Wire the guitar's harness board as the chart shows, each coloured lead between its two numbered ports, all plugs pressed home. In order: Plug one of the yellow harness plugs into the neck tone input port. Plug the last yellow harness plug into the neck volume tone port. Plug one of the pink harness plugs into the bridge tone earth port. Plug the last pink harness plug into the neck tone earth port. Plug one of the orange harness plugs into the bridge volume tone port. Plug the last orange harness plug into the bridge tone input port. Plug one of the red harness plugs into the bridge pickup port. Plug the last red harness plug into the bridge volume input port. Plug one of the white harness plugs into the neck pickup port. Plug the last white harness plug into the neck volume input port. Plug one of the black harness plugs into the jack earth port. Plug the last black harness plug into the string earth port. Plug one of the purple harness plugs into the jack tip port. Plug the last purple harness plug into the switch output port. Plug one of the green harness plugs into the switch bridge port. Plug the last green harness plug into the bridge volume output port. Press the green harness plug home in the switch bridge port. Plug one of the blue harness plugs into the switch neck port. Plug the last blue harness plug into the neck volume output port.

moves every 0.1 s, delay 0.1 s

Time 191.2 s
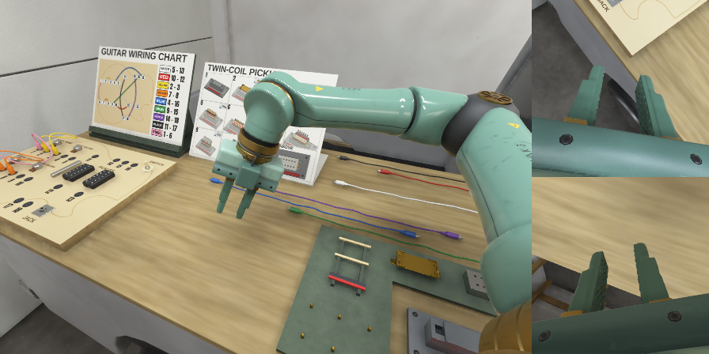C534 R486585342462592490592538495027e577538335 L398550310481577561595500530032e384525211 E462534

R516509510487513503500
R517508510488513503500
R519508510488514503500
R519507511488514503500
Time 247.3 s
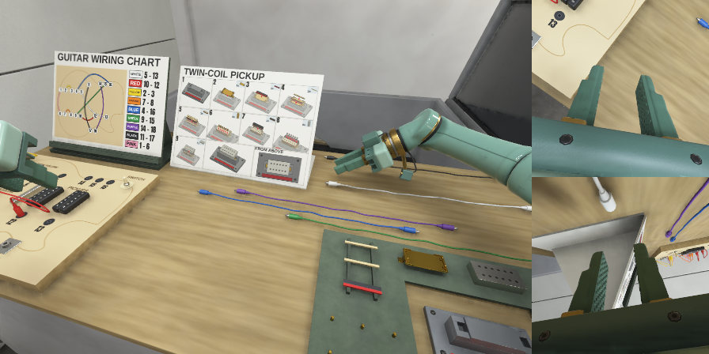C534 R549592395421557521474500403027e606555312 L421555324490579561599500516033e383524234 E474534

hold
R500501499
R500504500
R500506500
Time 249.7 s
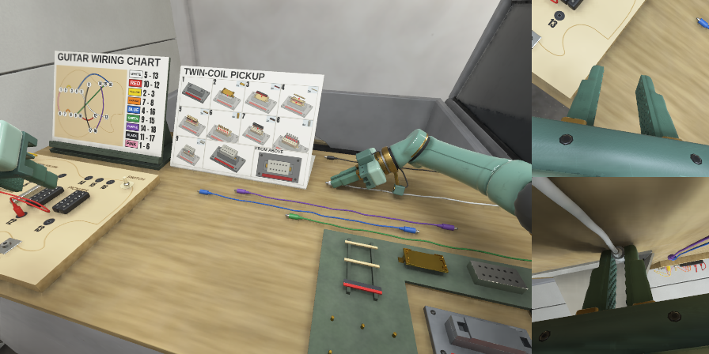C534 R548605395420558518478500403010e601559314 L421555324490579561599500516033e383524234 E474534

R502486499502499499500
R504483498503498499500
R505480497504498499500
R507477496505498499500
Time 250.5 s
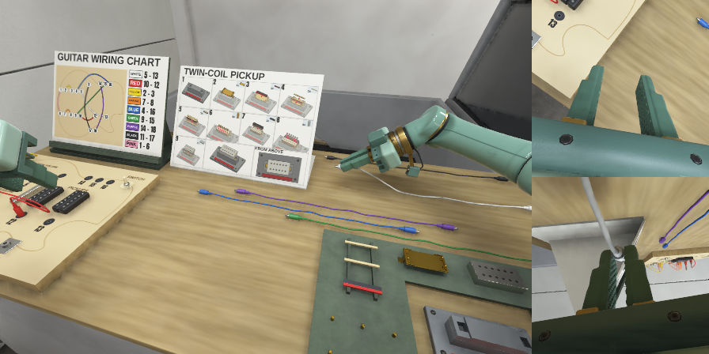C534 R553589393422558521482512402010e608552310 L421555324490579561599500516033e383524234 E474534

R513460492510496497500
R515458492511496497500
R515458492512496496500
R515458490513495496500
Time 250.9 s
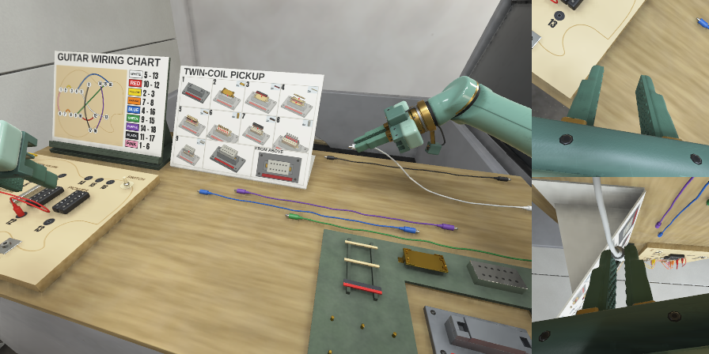C534 R558572390423559526488527405010e614547305 L421555324490579561599500516033e383524234 E474534

R513458489514495496500
R512457489515496496500
R511457489515496496500
R509456488515496496500
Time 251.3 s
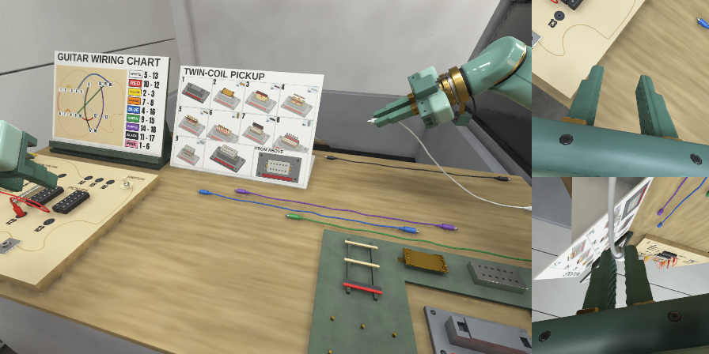C534 R564554386425557534497547412010e619543299 L421555324490579561599500516033e383524234 E474534

R507456487515496497500
R506456486515496497500
R505456486516496496500
R503456485517497496500
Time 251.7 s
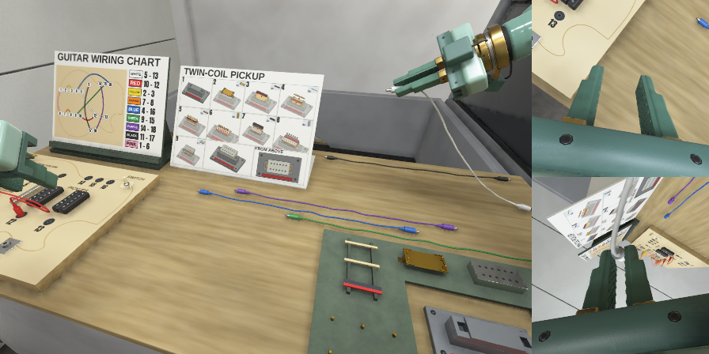C534 R568535381426553542505566425010e622541295 L421555324490579561599500516033e383524234 E474534

R501456485517497496500
R500457485517496496500
R497460485516496496500
R494463485515496495500
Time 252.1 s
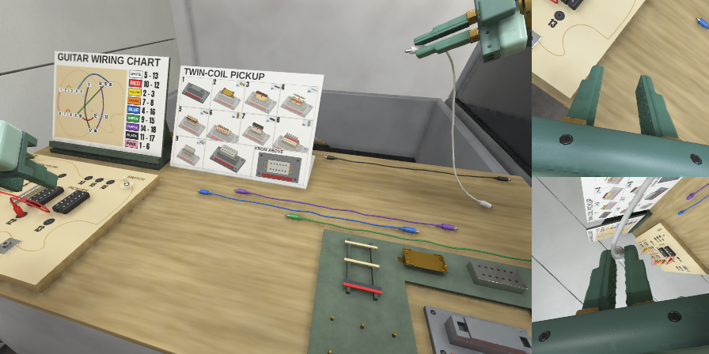C534 R569516374427546551513582444010e623539294 L421555324490579561599500516033e383524234 E474534

R491466484515496494500
R488470484515496493500e497492503
R485474484514495492500
R482477484513495491500
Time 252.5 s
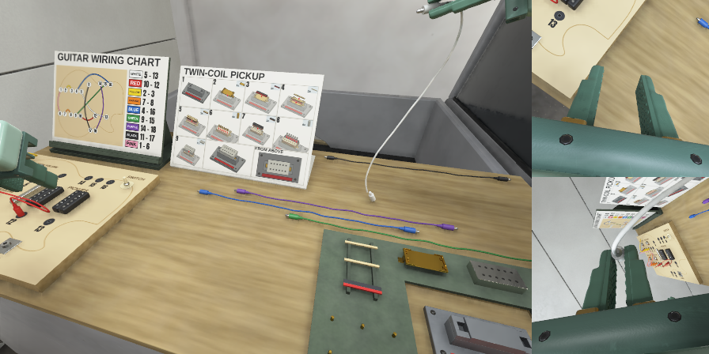C534 R565502368428540556524591465010e622537296 L421555324490579561599500516033e383524234 E474534

R479481485513495491500
R475485485513494490500
R473488485512493489500
R470491484511493488500e490488508
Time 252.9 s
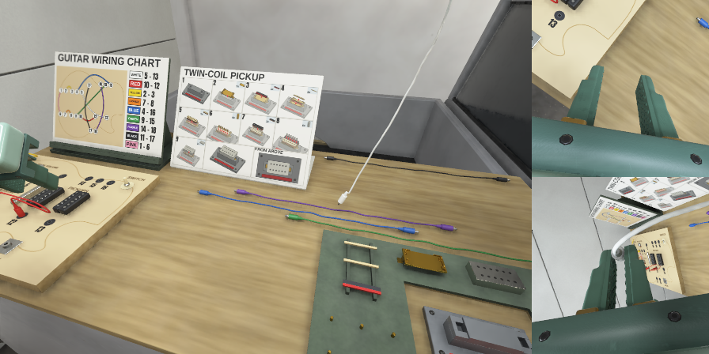C534 R556494361429539558539591486010e618534299 L421556325490579561599500516033e383524234 E474534

R466494484511494488500
R465496485511494487500
R464497485510493486500
R464497484510493487500
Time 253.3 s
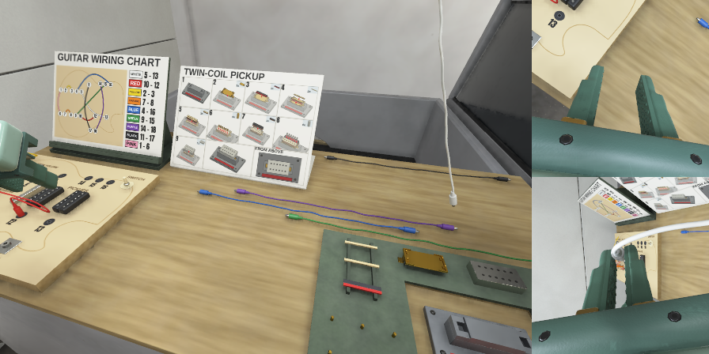C534 R542491355431543559556583505010e613528303 L421555324490579561599500516033e383524234 E474534

R464498484511493487500
R465498485511493487500
R465497485511494488500
R464497485512494488500
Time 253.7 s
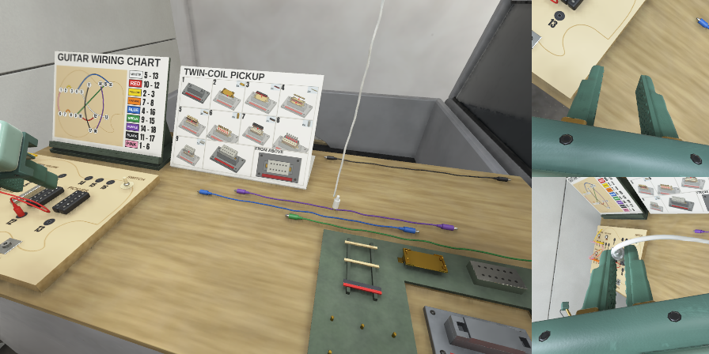C534 R526490349434547559570568524010e605522308 L421555324490579561599500516033e383524234 E474534

R463497484512494488500
R463497484512494488500
R463498484512494488500
R463498484513494488500
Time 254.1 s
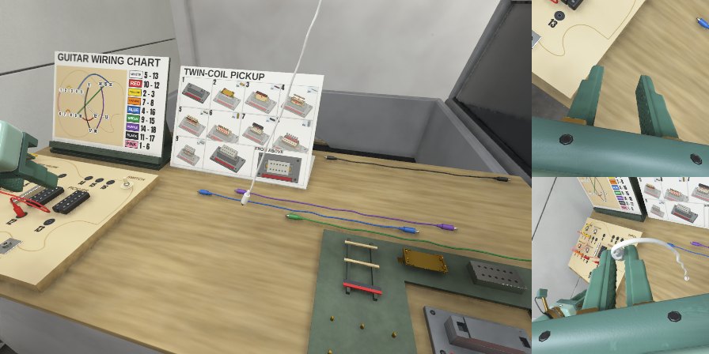C534 R510489342438549562578548540010e595514312 L421555324490579561599500516033e383524234 E474534

R463497484513494489500
R466497484511495490500
R469497485510495491500
R473497488510496492500
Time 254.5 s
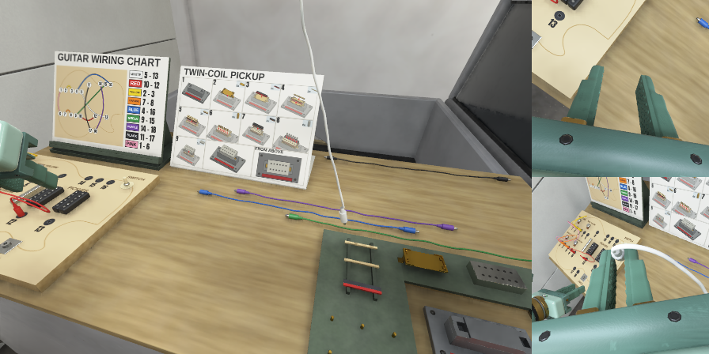C534 R494489336441548565580526554010e584505313 L421555324490579561599500516033e383524234 E474534

R475497489509496493500
R478497490507497494500
R481498491506497494500
R485498493505498496500
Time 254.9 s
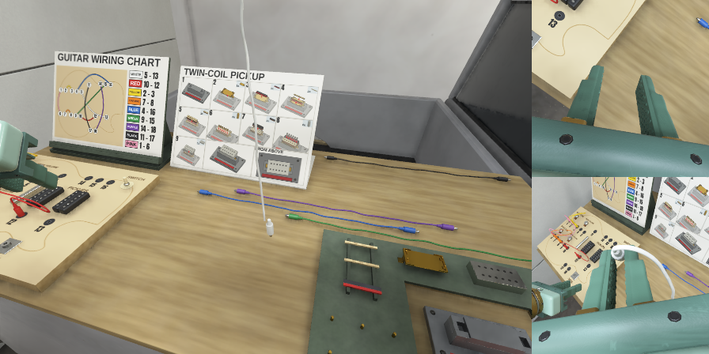C534 R483488331443546568579509560010e575499311 L421555324490579561599500516033e383524234 E474534

R488499495505498497500
R491499496504499498500
R494499496502499498500
hold
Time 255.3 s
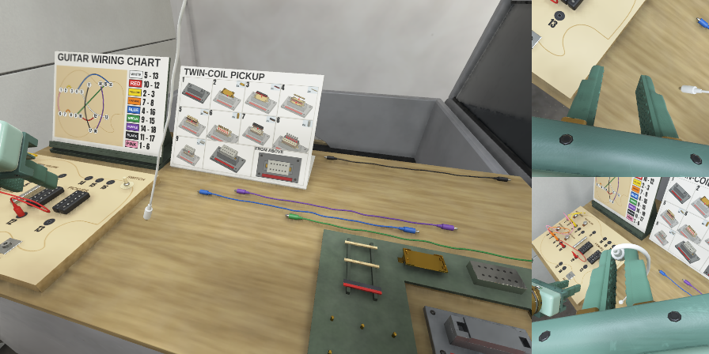C534 R477487329443544570578501563010e570496310 L421555324490579561599500516033e383524234 E474534

hold
hold
hold
hold
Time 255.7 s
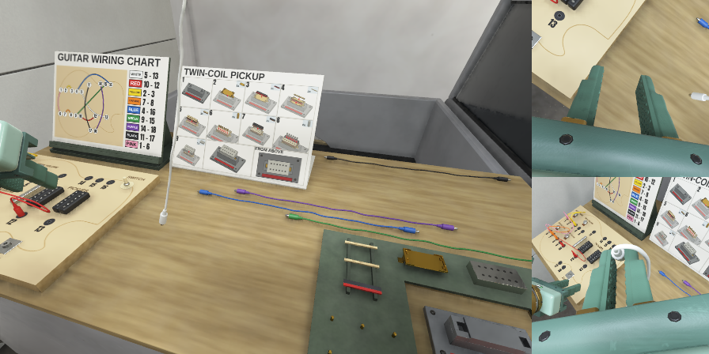C534 R476487328443544570578500563010e569495310 L421555324490579561599500516033e383524234 E474534

hold
hold
hold
hold
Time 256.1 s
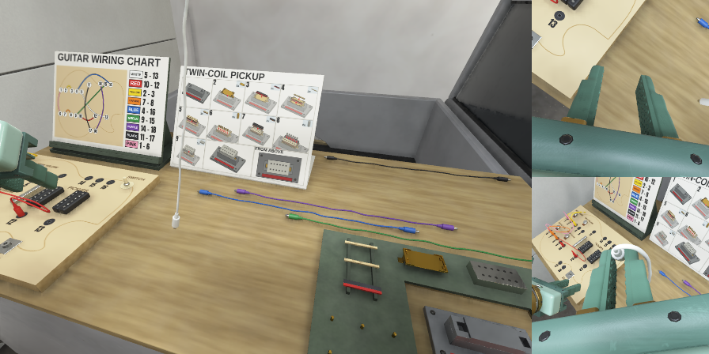C534 R476487329443544570578500563010e569495310 L421555324490579561599500516033e383524234 E474534

hold
hold
hold
hold
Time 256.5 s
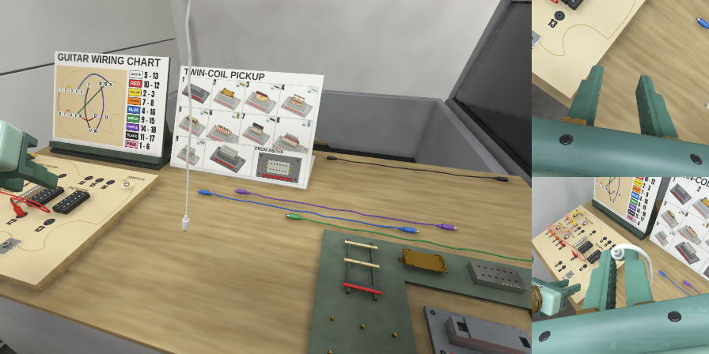C534 R476487329443544570578500563010e569495310 L421555324490579561599500516033e383524234 E474534

hold
hold
hold
hold
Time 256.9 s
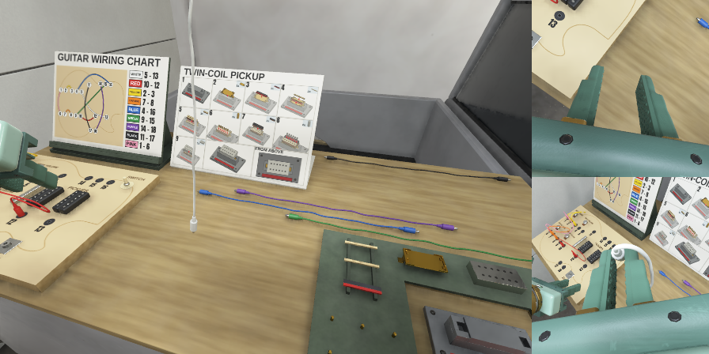C534 R476487329443544570578500563010e569495310 L421555324490579561599500516033e383524234 E474534

hold
hold
hold
hold
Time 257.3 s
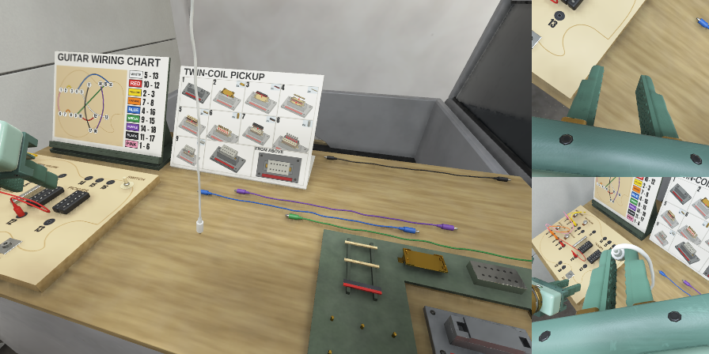C534 R476487329443544570578500563010e569495310 L421555324490579561599500516033e383524234 E474534

hold
hold
hold
hold
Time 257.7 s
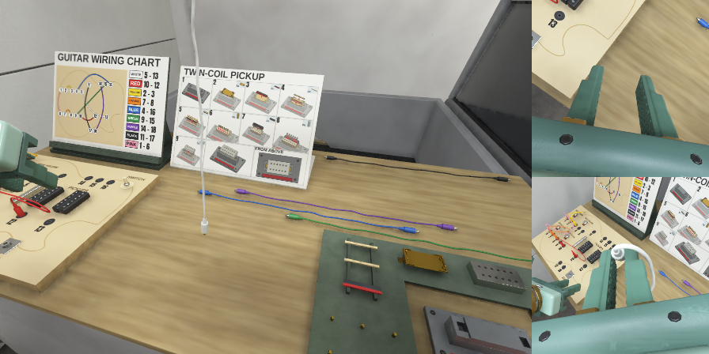C534 R476487329443544570578500563010e569495310 L421555324490579561599500516033e383524234 E474534

hold
hold
hold
hold
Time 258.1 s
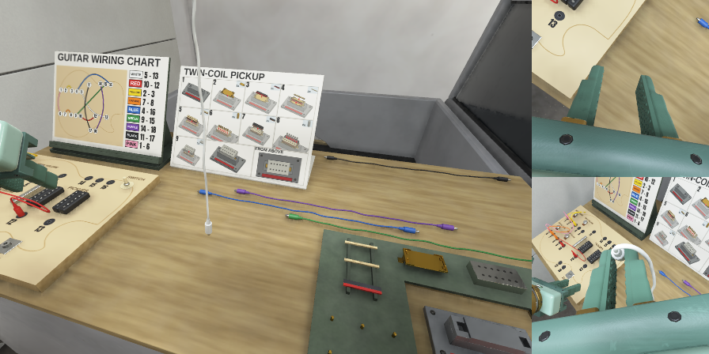C534 R476487329443544570578500563010e569495310 L421555324490579561599500516033e383524234 E474534

hold
hold
hold
hold
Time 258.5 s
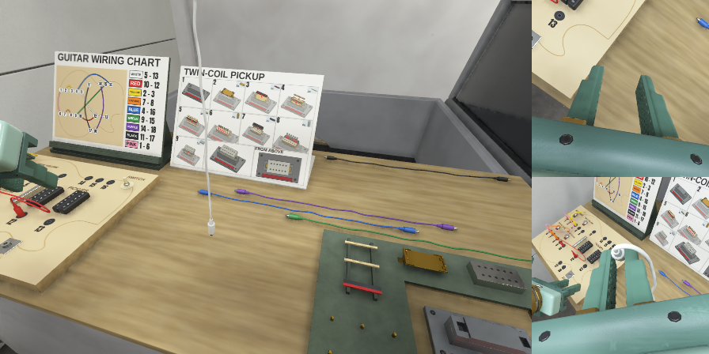C534 R476487329443544570578500563010e569495310 L421555324490579561599500516033e383524234 E474534

hold
hold
hold
hold
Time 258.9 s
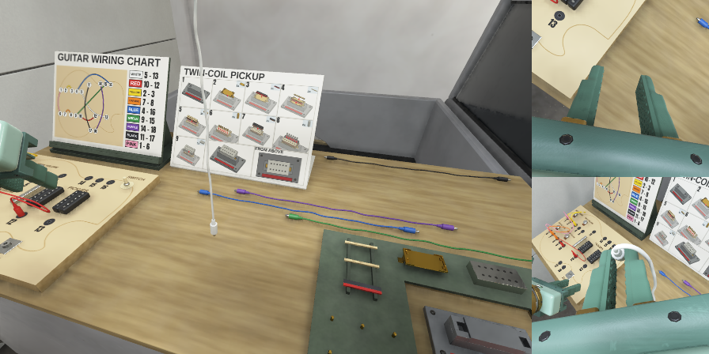C534 R476487329443544570578500563010e569495310 L421555324490579561599500516033e383524234 E474534

hold
hold
hold
hold
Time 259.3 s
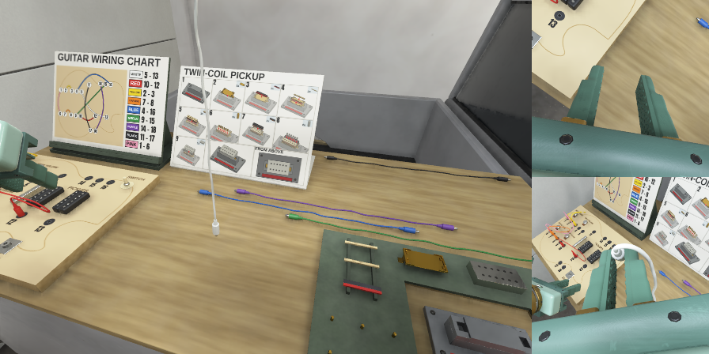C534 R476487329443544570578500563010e569495310 L421555324490579561599500516033e383524234 E474534

hold
hold
hold
hold
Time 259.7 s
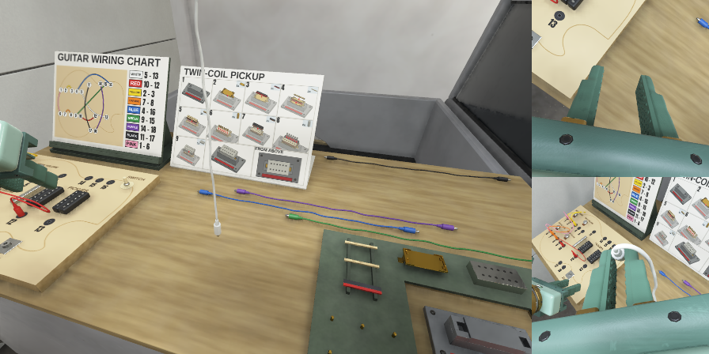C534 R476487329443544570578500563010e569495310 L421555324490579561599500516033e383524234 E474534

hold
hold
hold
hold
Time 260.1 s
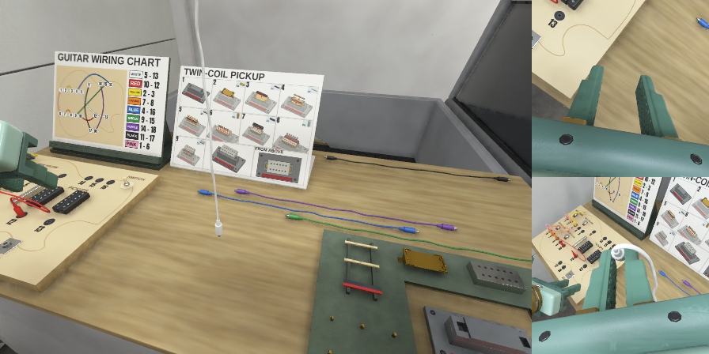C534 R476487329443544570578500563010e569495310 L421555324490579561599500516033e383524234 E474534

hold
hold
hold
hold
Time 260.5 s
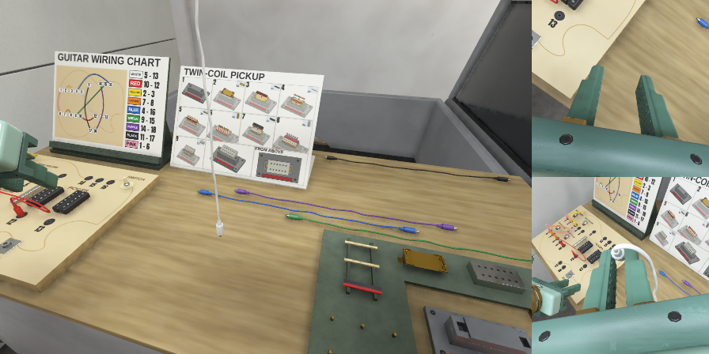C534 R476487329443544570578500563010e569495310 L421555324490579561599500516033e383524234 E474534

hold
hold
L504501499500501500500
L509504498500503500504
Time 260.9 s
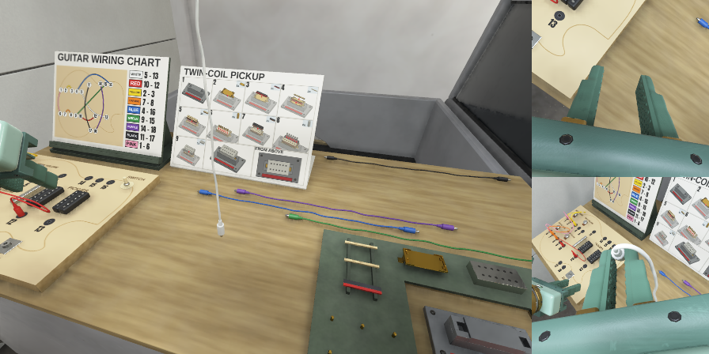C534 R476487329443544570578500563010e569495310 L421555324490579561599500516033e383524234 E474534

L517508497500506500500
L523512496499508500503
L531516494499511500500
L537519493499513500500
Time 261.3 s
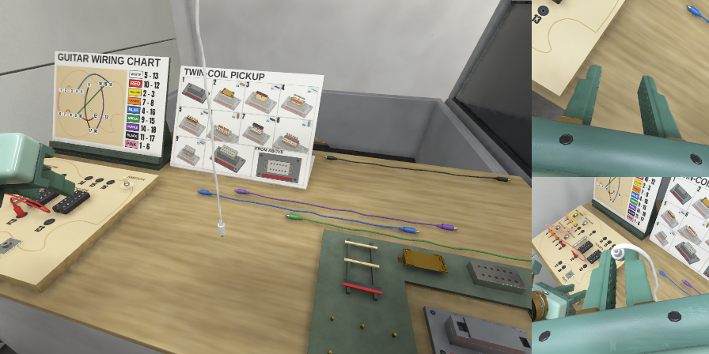C534 R476487329443544570578500563010e569495310 L428559323495579561600500508036e383526236 E474534

L540521493499515500500
L541522492499515500503
L543522492499515500500
L543522492499515500500
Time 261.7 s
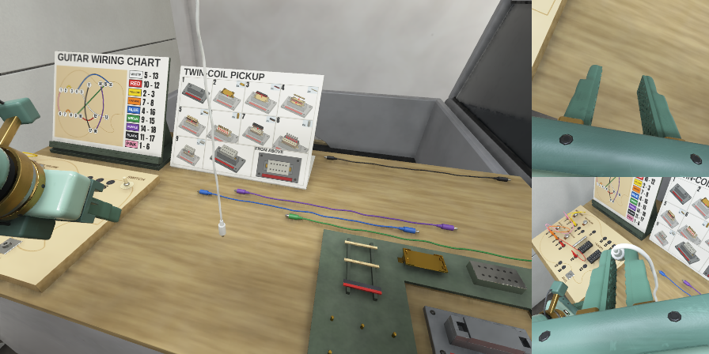C534 R476487329443544570578500563010e569495310 L444568320507580559599500487039e385530241 E474534

L542522493498515500500
L541522494498515500500
L538520497499513500500
L534518502500511500503
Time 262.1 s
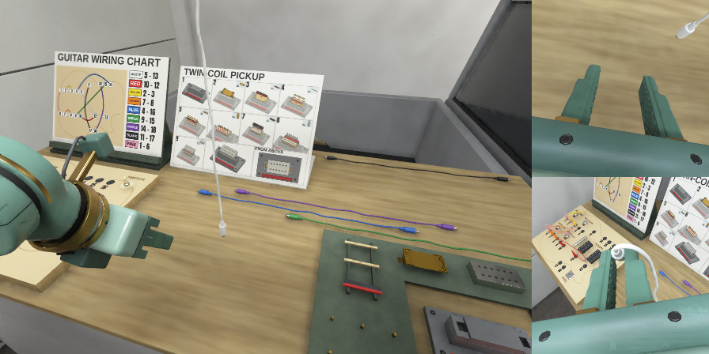C534 R476487329444544570578500563010e569495310 L462577318520582554594500465039e390536249 E474534

L527515505500508500500
L520512507500505499500
L513508507500503499500
L507504507
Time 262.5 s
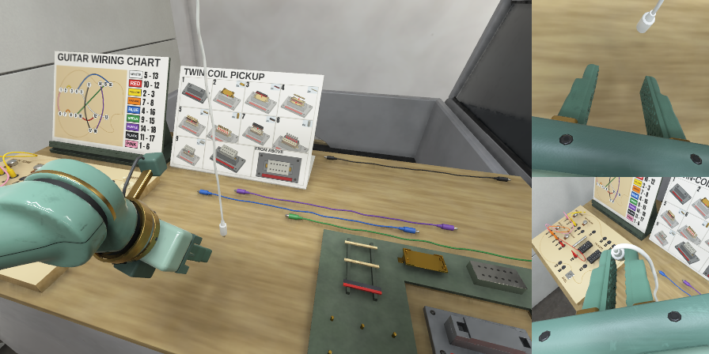C534 R476487329444544570578500563010e569495310 L474584320526582551589500454042e397541256 E474534

L503501504500500500500
hold
L500499500
hold
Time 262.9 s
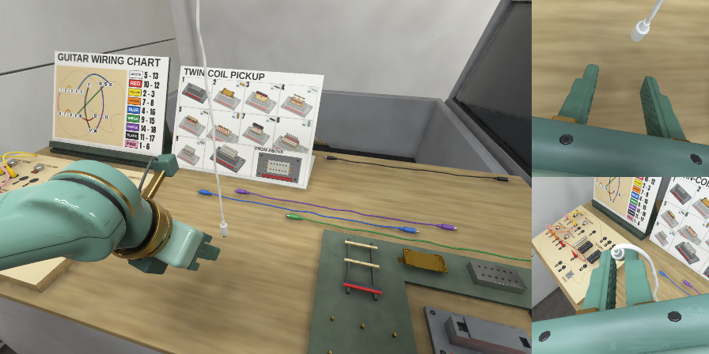C534 R476487329443544570578500563010e569495310 L477586322527582551588500453042e399542258 E474534

L500499500500500500503
L501499501500500500503
L503499503500500500493
L505499506
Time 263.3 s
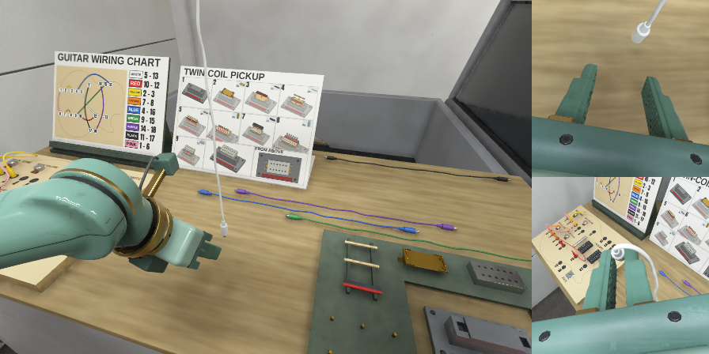C534 R476487329443544570578500563010e569495310 L477586322527582551588500453045e399542258 E474534

L507499509500500500494
L510498512
L511498513500500501497
L510498512
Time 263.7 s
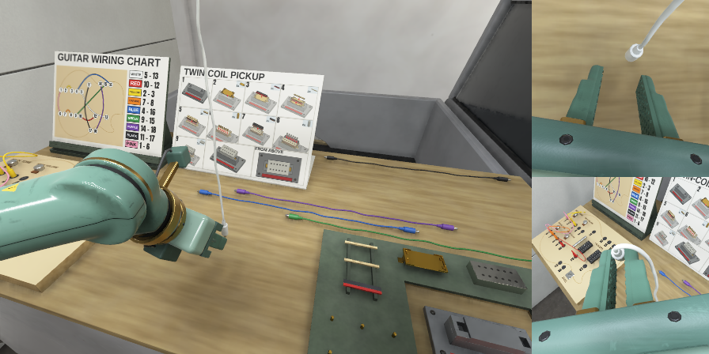C534 R476487329444544570578500563010e569495310 L480585327527582550588500453031e403542261 E474534

L508498510501500500500
L506498507
L504499504
L502499502
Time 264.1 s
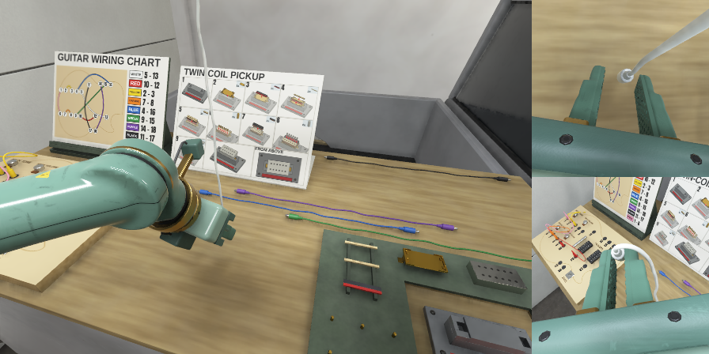C534 R476487329443544570578500563010e569495310 L483585331527582551588500453031e407542264 E474534

L501499500500500500503
hold
L500500500500500500496
L500500500
